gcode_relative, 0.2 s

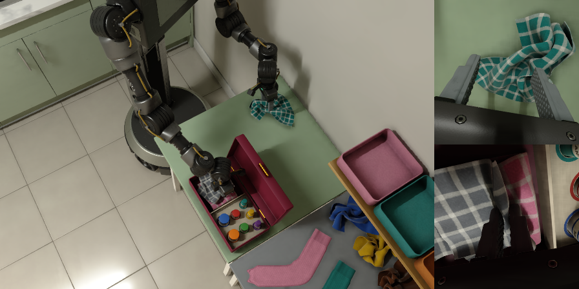R 604 -330 48, 13 -6 -99, 92 -38 14, 9. L 528 97 122, 20 -7 -98, -83 52 -21, 60. Base. Camera 857 -807 1753, -22 34 -91, 80 60 3

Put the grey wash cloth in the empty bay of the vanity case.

T1 G91 G1 X3.3 Y-1.0 Z-2.8 A0.0 B0.0 C0.0 S4.9
